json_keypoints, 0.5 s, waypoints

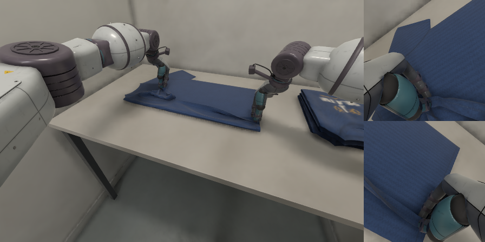R 748 -313 851, -33 11 -94, 88 -32 -34, 0, tips 23 53 150, 29 72 153, 7 68 152. L 1036 115 854, -24 9 -97, -91 33 26, 0, tips 23 -51 152, 30 -69 155, 6 -62 151. Base. Head 0 40. Camera 262 0 1240, 77 0 -64, 0 -100 0
{"right": {"points": [786.9, -326.7, 963.8, 739.1, -309.9, 854.6, 756.7, -316.3, 847.7], "thumb": [23.1, 52.9, 150.2], "index": [29.3, 71.5, 153.4], "middle": [6.6, 68.1, 152.1]}, "left": {"points": [1065.2, 103.9, 970.2, 1027.2, 118.2, 856.8, 1045.3, 111.6, 851.7], "thumb": [23.1, -51.5, 151.6], "index": [30.3, -69.2, 154.9], "middle": [5.8, -61.8, 150.5]}, "base": [0.0, 0.0, 0.000], "head": [0.001, 0.698]}

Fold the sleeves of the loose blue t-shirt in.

{"right": {"points": [802.9, -332.3, 962.5, 755.0, -315.4, 853.3, 772.6, -321.8, 846.4], "thumb": [24.1, 64.9, 145.2], "index": [29.3, 60.5, 149.4], "middle": [6.3, 65.8, 150.9]}, "left": {"points": [1072.5, 100.8, 969.2, 1034.3, 115.0, 855.8, 1052.5, 108.5, 850.6], "thumb": [24.6, -70.9, 143.6], "index": [29.1, -51.2, 147.7], "middle": [5.8, -61.5, 150.4]}, "base": [0.2, 0.1, 0.000]}
